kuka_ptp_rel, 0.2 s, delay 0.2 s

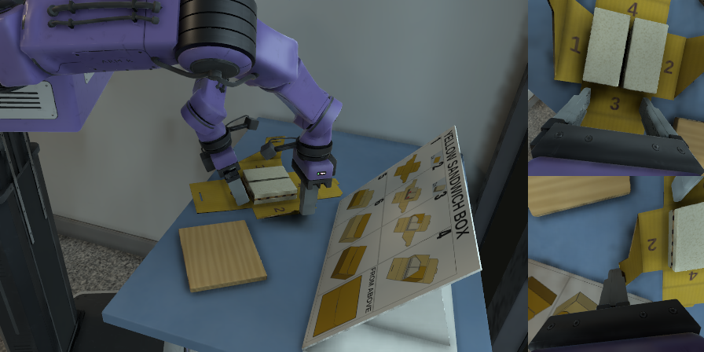R joints 102 17 46 83 -54 -65 63, 534 -115 56, 1 -4 -100, -18 98 -4, 0. L joints 88 14 57 111 31 82 99, 394 21 18, 34 7 -94, 20 -98 0, 87. Torso joints 749. Base. Camera 349 -844 592, 10 84 -53, 99 -9 5

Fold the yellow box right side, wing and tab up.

R: PTP_REL {A1 -3.86, A2 3.16, A3 3.58, A4 -0.71, A5 2.66, A6 3.57, A7 -6.93}
R: GRIP(0.1)
L: PTP_REL {A1 0.02, A2 -0.02, A3 0.00, A4 0.04, A5 -0.03, A6 0.05, A7 0.04}
L: GRIP(87.6)
